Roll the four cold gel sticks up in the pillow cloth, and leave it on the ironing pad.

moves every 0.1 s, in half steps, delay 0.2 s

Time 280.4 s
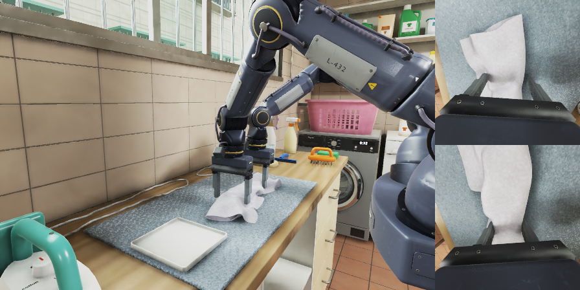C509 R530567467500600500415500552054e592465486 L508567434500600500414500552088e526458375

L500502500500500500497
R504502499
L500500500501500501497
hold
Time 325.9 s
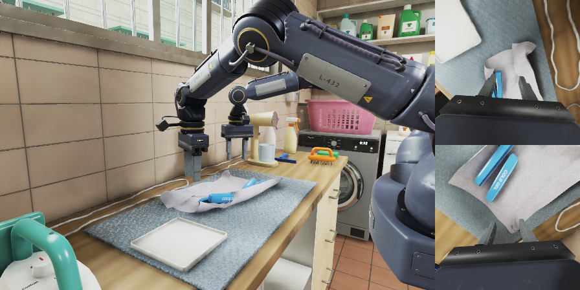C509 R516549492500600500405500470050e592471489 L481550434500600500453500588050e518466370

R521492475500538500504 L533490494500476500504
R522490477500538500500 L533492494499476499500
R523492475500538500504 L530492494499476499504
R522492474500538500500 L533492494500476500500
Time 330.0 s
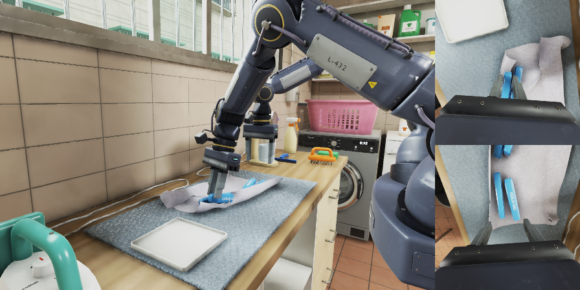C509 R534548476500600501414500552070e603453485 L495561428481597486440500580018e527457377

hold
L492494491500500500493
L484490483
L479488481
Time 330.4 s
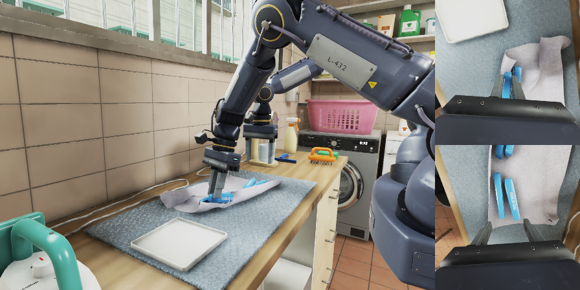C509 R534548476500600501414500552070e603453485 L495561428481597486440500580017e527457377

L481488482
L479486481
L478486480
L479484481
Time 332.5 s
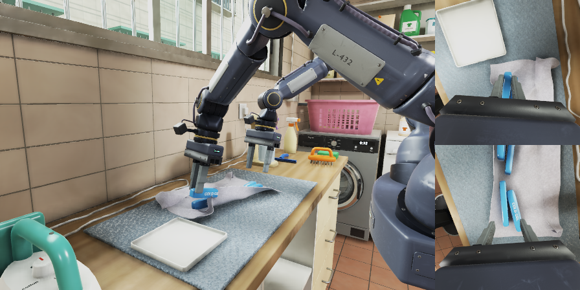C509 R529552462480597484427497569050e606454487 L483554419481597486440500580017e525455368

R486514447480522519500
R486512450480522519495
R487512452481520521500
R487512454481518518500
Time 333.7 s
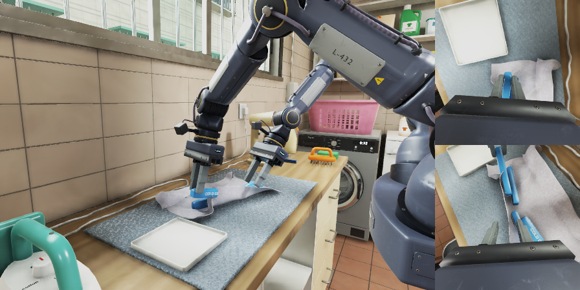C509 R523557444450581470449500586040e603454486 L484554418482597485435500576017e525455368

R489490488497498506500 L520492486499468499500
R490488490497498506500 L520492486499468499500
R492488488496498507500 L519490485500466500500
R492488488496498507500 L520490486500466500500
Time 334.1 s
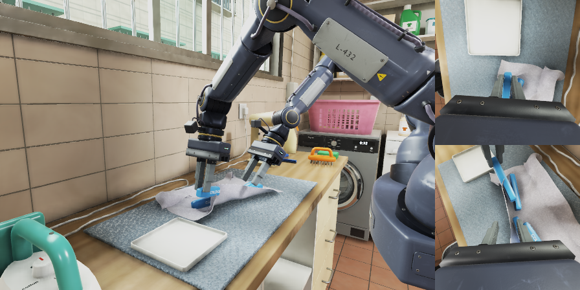C509 R520555442447578467448500585040e603456486 L488553415486597481419500558017e527452369

R493490487497498506500 L520492486500468500500
R493492490497498506500 L519494488500470500500
R496494493 L513494490500482500500
hold
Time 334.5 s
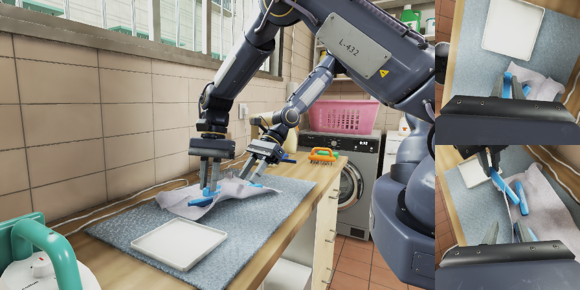C509 R518553440444575465446500584040e603457488 L492551412491597478407500537017e528450368

hold
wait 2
R494512497500498500491
R485524495500494500488 L501498499500498500500
R483528494
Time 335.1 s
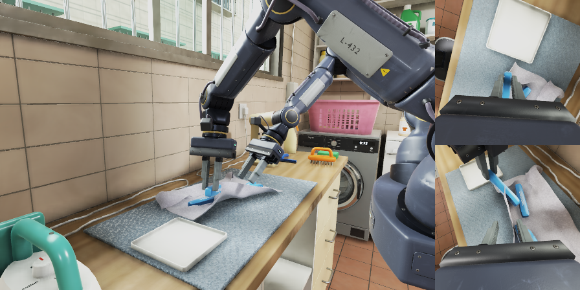C509 R518553440444574464446500584040e603458488 L493551412492597477405500532017e529450368

R483526494500496500500
R486522491
R489520491500500500472
R492512494
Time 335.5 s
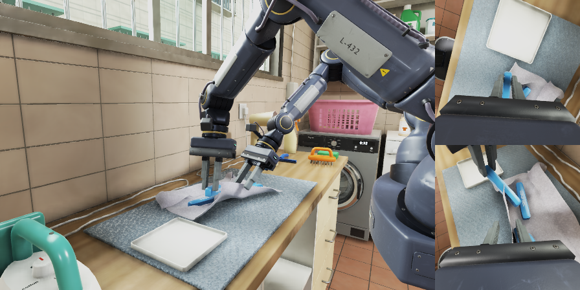C509 R514558439445574462443500582028e599464490 L493551412493597477405500531017e529450368

R497504497
hold
hold
hold
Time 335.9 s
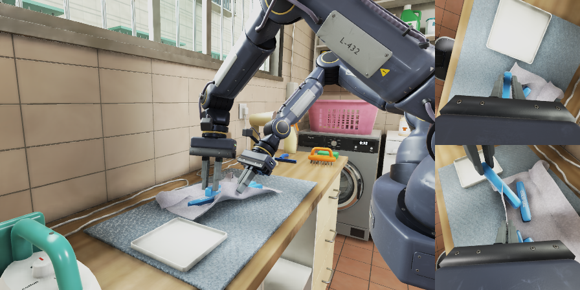C509 R512561438445574462443500582002e596466489 L493551412493597477405500531017e529450368

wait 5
R506496495500502500500 L504498499501492499500
R512492492500504500500 L509498497501486499500e494504497
R513488488500506500500 L511498498500482500500e496504498
R513488488500506500500 L513498496500480500500
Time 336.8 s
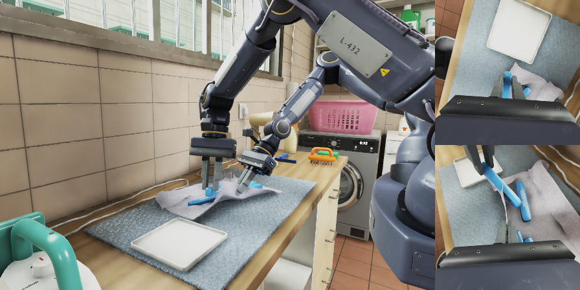C509 R512561437445574462444500583002e596465489 L493551412493597477404500529017e529450368

R513490488500506500500 L511498498500482500500
R514490489500506500500 L511498498500482500500
R514490489500506500500 L511498498500480500500
R514490489500504500500 L511498498500480500500
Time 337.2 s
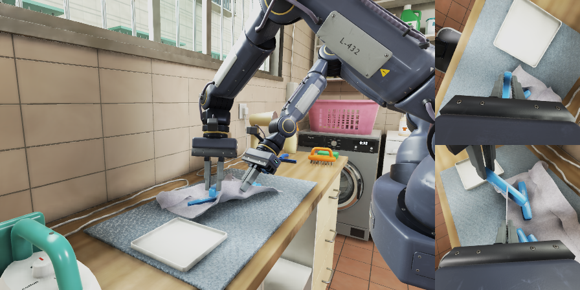C509 R515559435443574465447500585002e595459483 L495551411496597476401500516017e529450368

R514490489500506500500 L511498498500482500500
R514490489500506500500 L510498499500482500500
L506498497
R504496496
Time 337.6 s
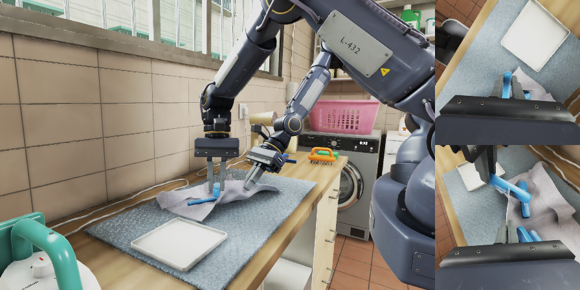C509 R518557433442574467451500587002e594453478 L497551411500597476400500502017e529449369

hold
hold
hold
hold
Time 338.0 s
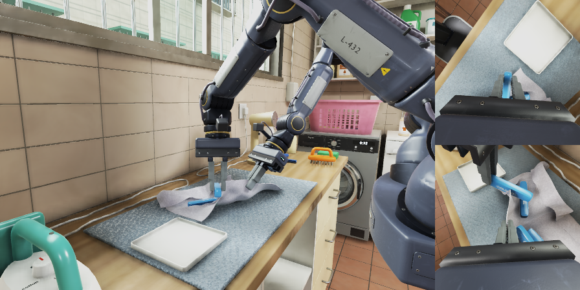C509 R518557432441574468452500588002e594451475 L498551411501597476400500497017e529449369

L503498500
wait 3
R507500502
R513500505
R515500508500498500500
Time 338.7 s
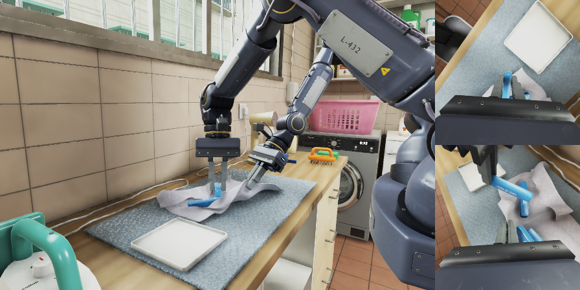C509 R518557432441574468452500588002e594451475 L498551411501597476400500497017e530449369

R514500506
R515502505500498500500
R515502505501496501500
R515502508
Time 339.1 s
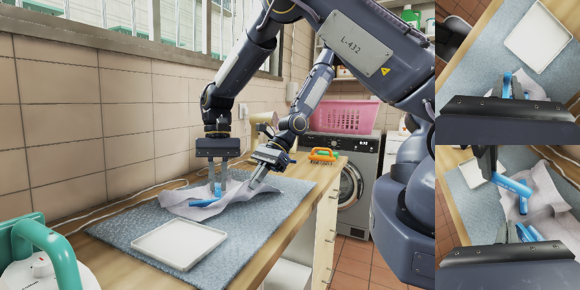C509 R521557434442574467451500587002e596451478 L498551411501597476400500497017e530449369

R514500506500498500500
R510500502
hold
hold
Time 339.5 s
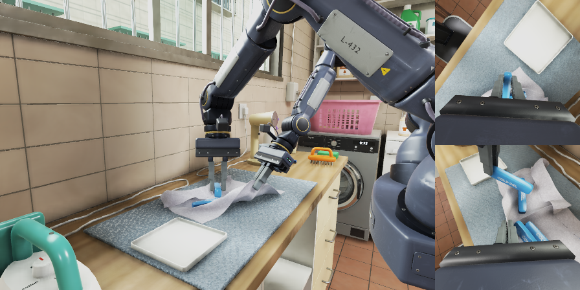C509 R524558435442574466449500586002e598452480 L498551411501597476400500497017e530449369

hold
hold
hold
R508502500502496496500 L493496487504508502500
R516508502504492493500 L484492474508518500500
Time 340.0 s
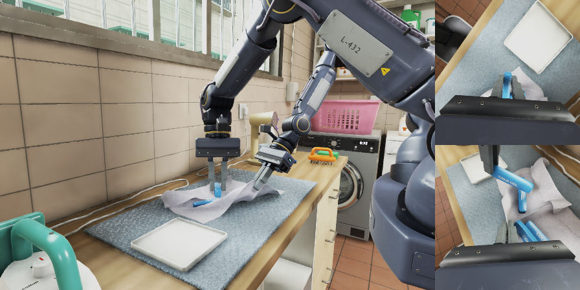C509 R524558435442574466449500586002e599452481 L498551411501597476400500497017e530449369

R520510503506492492500 L480490467510524499500
R518510505507492490500 L481492468510524499500
R518510505507490490500 L482492470508524500500
R517510503506490492500 L484492474508522500500
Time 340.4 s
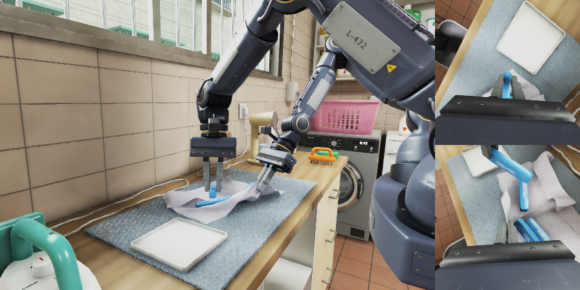C509 R527560436448578466445500583002e600453482 L494550406499598481401501511017e529447363

R513504502503494494500 L491494484506512500500
hold
L501498499
hold
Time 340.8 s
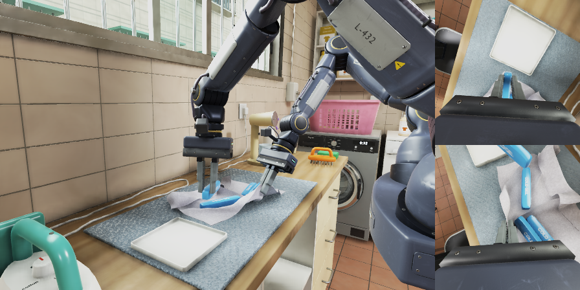C509 R530561436454582466440500580002e601455484 L491549401497599486403500523017e529446356

R501500499
hold
L495500486504506504500
R506504497501500499500 L484506463510514513500
R509506497503498497500 L475510441515518519500
R509506497503498497500 L472512436516520520500
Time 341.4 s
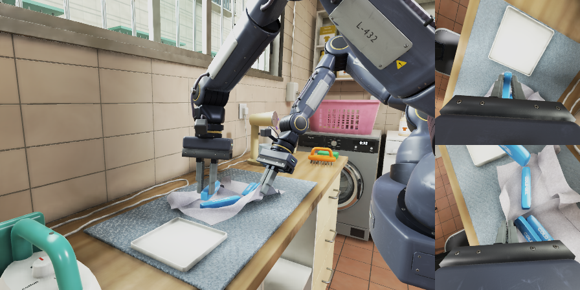C509 R529562437454582466440500580002e601455484 L490549399494599488403497526017e529445355

R507506499503498497500 L471512434516522520500
R510508499503498497500 L469512433516524523500
R510506499503498497500 L471510434516522523500
R510506499 L474508434516522523500
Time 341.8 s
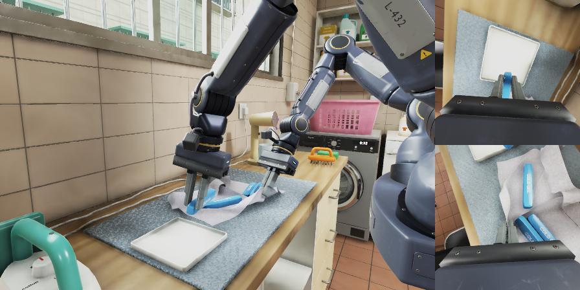C509 R531563436456584467439500579002e599454483 L483552386479598503410480539017e532441343

R507506499503500497500 L476514440516520520500
R507508499503498497500 L479524451515516519500
R507506499503498497500 L485532470511510517500
R508508500502498496500 L496542487507506513500
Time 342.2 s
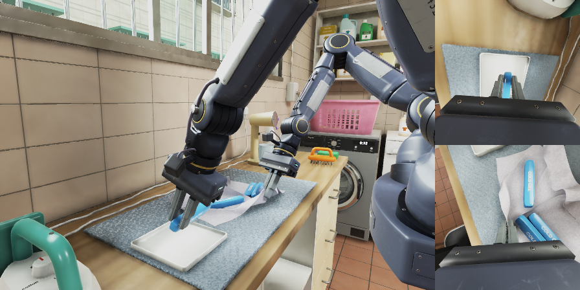C509 R532565436458585468439500579002e598454482 L477556373466592519422461548017e534440331

R511508500 L503540497504502507500
R511510500503500497500 L503530500
R508508500503500497513 L503518500500500500510
L501506499
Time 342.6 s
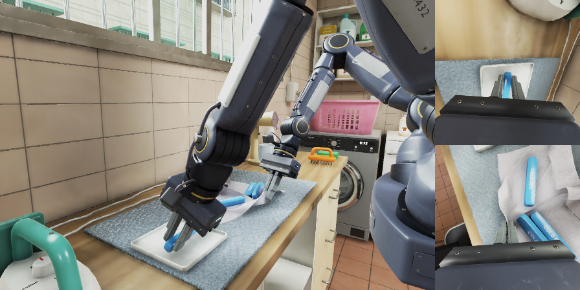C509 R533566436460586468438500578002e597454481 L476564370460588525427453549017e531442337

R504504499500500497528 L503504497499498499511
R504502499 L503502497
R504484499 L506490500500500500500
R509466497 L511480495
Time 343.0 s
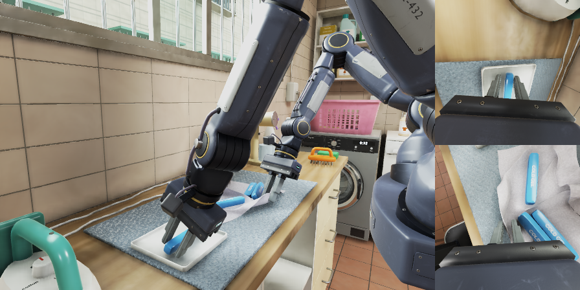C509 R534567436461587469438500578024e596454480 L476566370460588524426453549028e530443340

R511454498500498500500 L517474492
R508454503503496497500 L517474492
R502462514509492495507e528494515 L516476502497502497500
R498474527514486489500e517504515 L514474512495502491500
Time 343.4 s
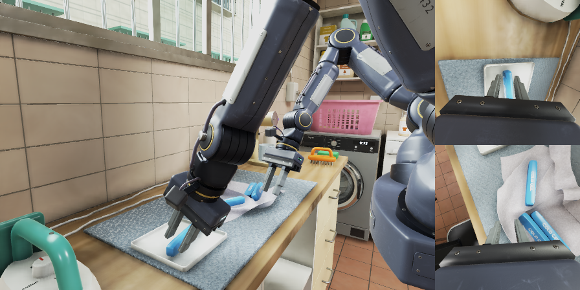C509 R536560435462587469437500578030e601450480 L478562369460588525426453549028e532441337

R495482538519480485513 L511474526489504486505
R493484542522478482500 L509476541486506480500
R493486545522478482519 L508480553485508476508
R493486545523478484500 L508480555484510474500
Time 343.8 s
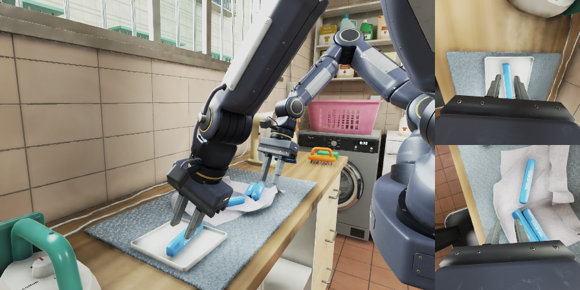C509 R535555442473593475428498570037e605450483 L480557373467592520424462553028e535440328

R492484546523478484505 L510478557482510475503
R493484548522478482500 L508478555482510475500
R493486545520478484506 L508480550484508477503
R493484545522478485500 L509480547485506478500
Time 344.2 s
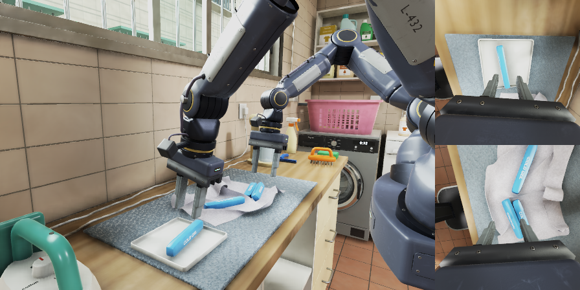C509 R533551452489599488417497556054e602451481 L482552384486599509423483562039e530445330

R495486535517484489500 L507484534491504484500
R498494516509492495500 L504492516496504493500
hold
L501498499500500500500
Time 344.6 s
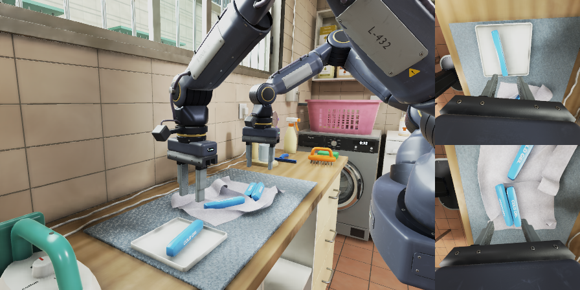C509 R531549460500600499410500544060e598452479 L483549393500600500425500566042e524449339

hold
R501498501
R499510499500496500507 L504502513500504500500
R493532493500488500500 L510506537500512500500
R489552491500482500514 L517510561500520500500
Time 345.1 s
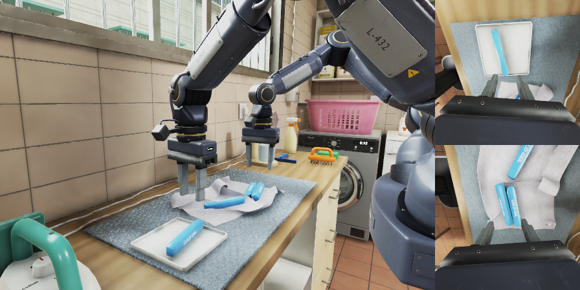C509 R531549460500600500410500544060e597452479 L483549393500600500425500566042e524450339

R489556491500480500500 L522512576500524500500
R492548491500484500500 L524510581501526501503
R496538493 L524512584501528501500
R500530497 L520510577500526500500
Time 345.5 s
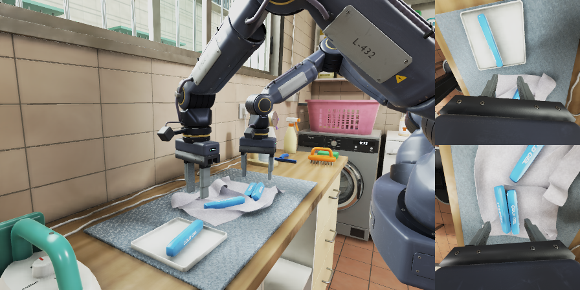C509 R529558459500600500406500534074e592458480 L486551404501600500434500575042e521453346

R503528500 L518510566500522500500
R503520500 L512506541501514501500
L507502519
L503498503500502500500
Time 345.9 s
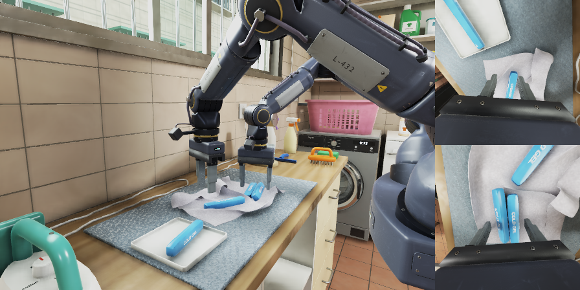C509 R528566458500600500405500530074e588462480 L491554421501600500449500586045e519458358

R501498499
hold
hold
hold
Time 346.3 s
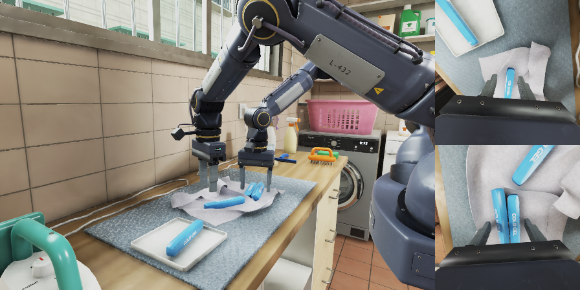C509 R528567458500600500405500530074e588462480 L491554423500600500452500588045e519459359

R501500499500498500464
hold
hold
hold
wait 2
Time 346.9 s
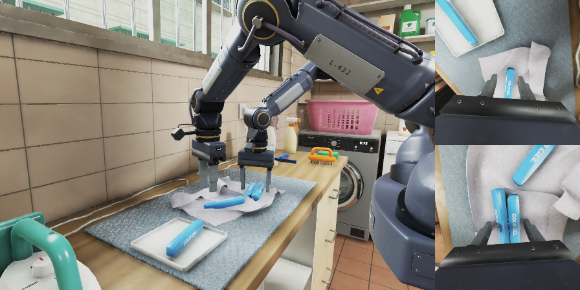C509 R528567458500600500404500530063e588462480 L491554423500600500452500588045e519459359

R503500500
hold
hold
R503474503500508500505e511492506
R505448506500514500500
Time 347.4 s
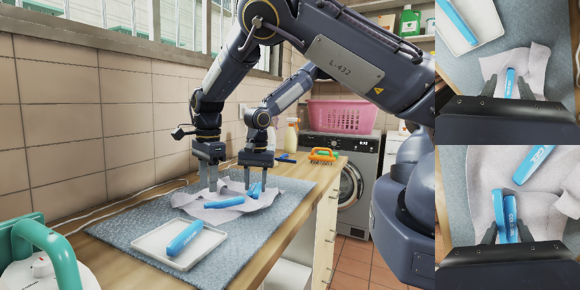C509 R528567458500600500404500530043e588462480 L491554423500600500452500588045e519459359

R508444514500520500500
R514460520500524500500
R516478526500530500500
R518488530500534500500 L504500502
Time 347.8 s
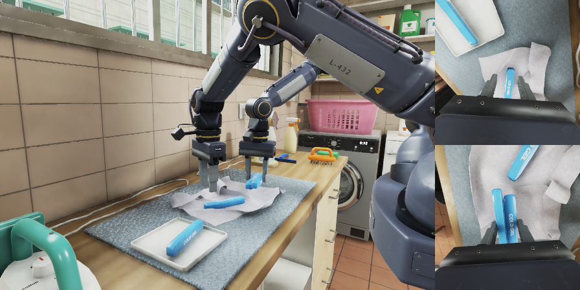C509 R530559460500600500409500540043e592458480 L491554423500600500452500588045e519459359

R519494535500538500500 L515508510e496510507
R519498537500538500500 L526516519
R519498537500538500500 L530522524
R520498536500538500500 L533522524500502500500
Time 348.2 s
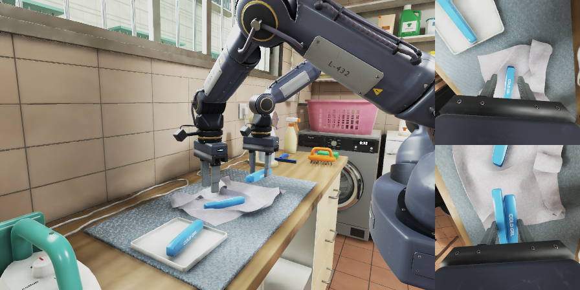C509 R533557467500600500422500563043e597455481 L493555425501600500452500588045e519459360

R520498536501538501500 L532522522
R520498536500538500500 L531522521
R520498536500538500500 L525524518
R520498539500538500500 L519524515
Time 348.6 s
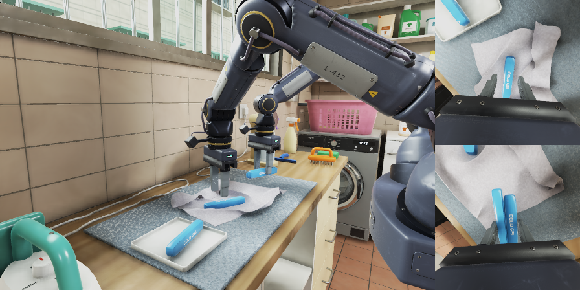C509 R537557475500600500443500582043e600452482 L500560430501600500453500588045e519461364

R522498537500538500500 L511526506
R520498536500538500500 L506524500501500501473
R519496535500538500500 L501514499
R519496537501538499500 L501506499
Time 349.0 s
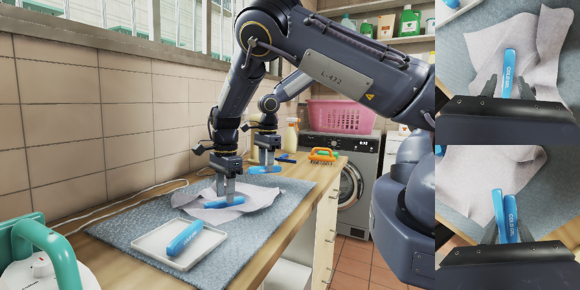C509 R542557483500600500469500595043e604451483 L503566432500600500453500588045e519464368

R520498539500538500500
R520500536501538501500
R519498535501538501500
R520498536500538500500 L501500499500502500492
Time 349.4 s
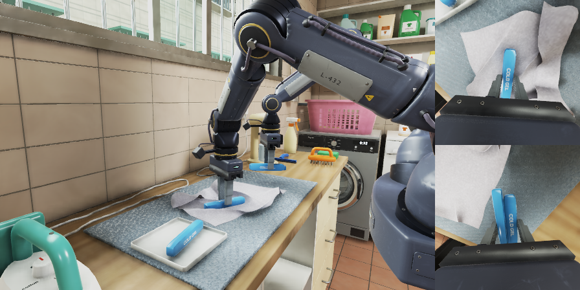C509 R546557491500600500497500600043e607450484 L503567432500600500453500588025e519464369

R519498537500538500500e510504510
R517500533500538500500e508504509
R518506530500536500500e504506507
R518516527500534500500e498510507
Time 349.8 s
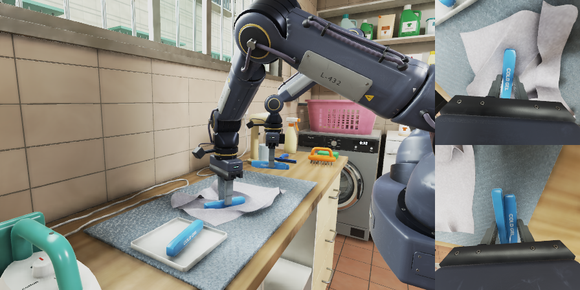C509 R550557499500600500525500597043e609449485 L503567432500600500454500589025e519465369

R515530522500530500500e490516510
R511542517501526499500e484522512
R505540509501516499500
R504532502
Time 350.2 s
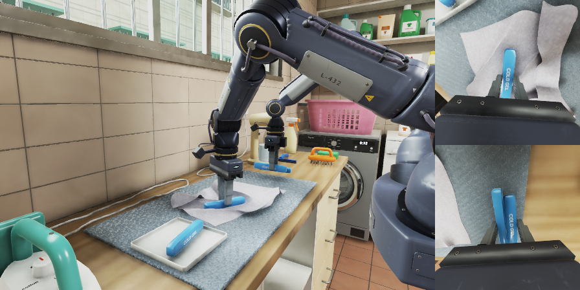C509 R553562505500600500548500588043e610451486 L503567432500600500454500589025e519465369

R501516499
hold
hold
hold
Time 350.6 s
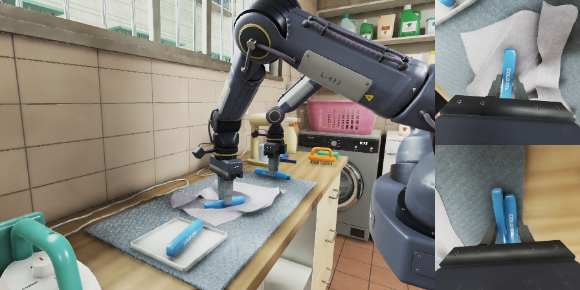C509 R553568506501600500552500585043e607455488 L503567432500600500454500589025e519465369

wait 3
R500500497501500501510 L500472497500492500500
R500498497501500501513 L497448494500486500500
R500498497499500501500 L485442476500480500500
R500496497 L470456451500474500500
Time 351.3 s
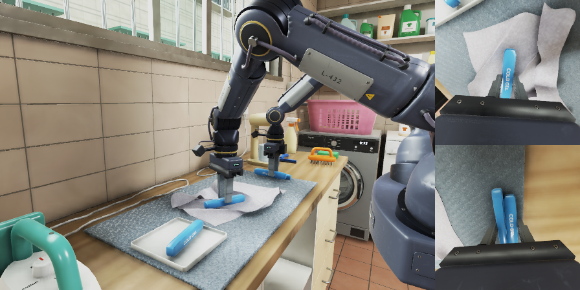C509 R553568506501600501552499585043e607454488 L503564432500600500450500587025e519464369

R500488494 L454474425500470500500
R496482490 L445490412500468500500
R492486483 L442500406499466499500
R488494476 L441500405499466499500
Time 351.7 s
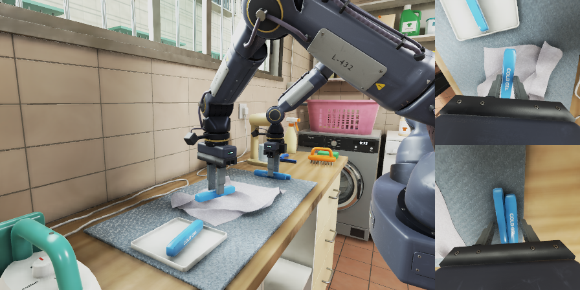C509 R553566505500600500552500585056e607454488 L495556421500600500434500575025e521457360

R485498473 L439498403500466500500
R485498473 L441498405500468500500
R488494476 L443500408499468501500
R491492479 L450506418499470501500e493512460
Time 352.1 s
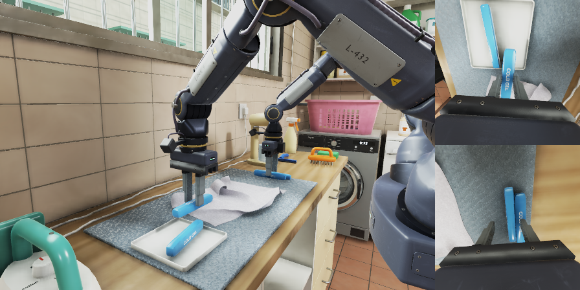C509 R550565500500600500552500585056e606453486 L481556401500600500417500556025e520455348

R492492480 L465518442501478501500
R491492481 L484532471500490500500
R493486484 L498534489
R495478486 L507528493
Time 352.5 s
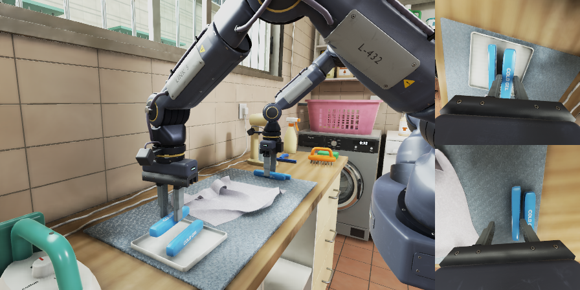C509 R547564496500600500552500585056e604452484 L472559386500600501408500540025e518457339

R498470489500496500500 L516512493
R500468489500490500503 L520500492
R502476490500478500503 L523492492
R502486490500468500500 L523490492
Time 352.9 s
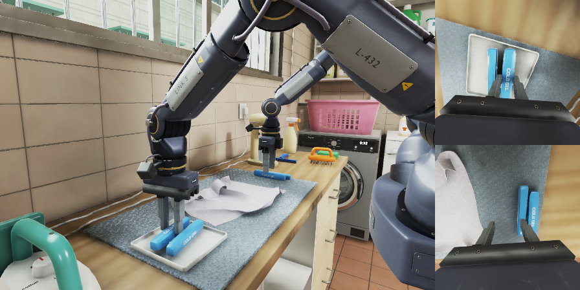C509 R546559493500600500550500586056e604450482 L473564385500600500408500540025e517459340

R504490493500464500500 L523492492
R503490492500464500500 L520494492
R503490489500462500500 L506500497
R502490487500462500500 L490506504
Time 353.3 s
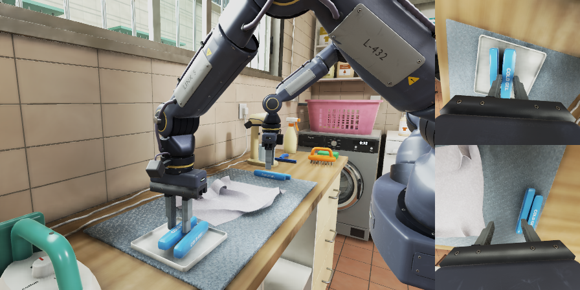C509 R546556491500600500529500596059e606448482 L478563383500600500408500540025e519456338

R503490489500462500500 L489516505
R505492487500462500504 L497524503501500501510
R503492489500464500500 L504526499
R502490487500464500505 L506520497500500500511
